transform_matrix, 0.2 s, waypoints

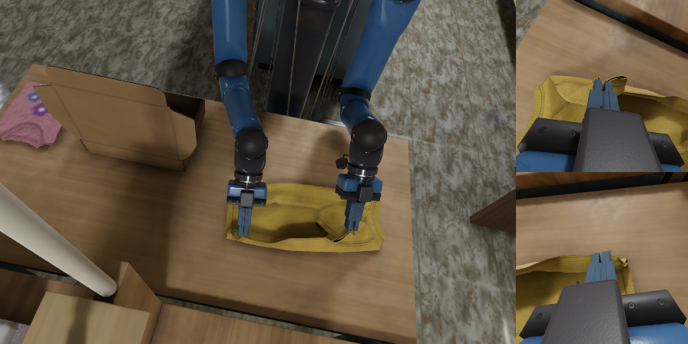R 620 44 54, 68 20 -70, 28 -96 0, 3. L 534 293 109, 66 19 -73, 34 -94 6, 4. Base. Camera 929 99 901, -49 -8 -87, -32 94 10
right matrix: 0.676 0.279 0.682 0.620 0.196 -0.960 0.199 0.044 0.710 -0.001 -0.704 0.054; gripper: 0.003
left matrix: 0.674 0.338 0.656 0.534 0.284 -0.939 0.192 0.293 0.681 0.057 -0.730 0.109; gripper: 0.004
base: 0.000 0.000 0.000

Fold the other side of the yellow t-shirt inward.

right matrix: 0.645 0.288 0.708 0.613 0.191 -0.958 0.215 0.041 0.740 -0.004 -0.673 0.054; gripper: 0.000
left matrix: 0.614 0.390 0.686 0.515 0.356 -0.913 0.200 0.289 0.705 0.121 -0.699 0.099; gripper: 0.003
